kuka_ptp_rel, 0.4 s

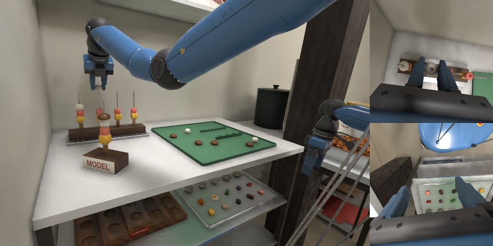R joints 5 -44 141 0 -94 -5, 192 -224 816, 7 0 -100, 0 100 0, 94. L joints 15 54 62 13 -83 159, 801 361 1058, 57 -8 -82, -13 -99 0, 28. Torso joints 657. Camera -2 560 1129, 75 -61 -26, -62 -78 6

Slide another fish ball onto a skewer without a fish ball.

R: PTP_REL {A1 -0.09, A2 0.00, A3 0.01, A4 -0.01, A5 -0.01, A6 0.08}
L: PTP_REL {A1 -0.06, A2 -1.96, A3 -2.11, A4 0.12, A5 3.97, A6 -0.88}
L: GRIP(22.5)
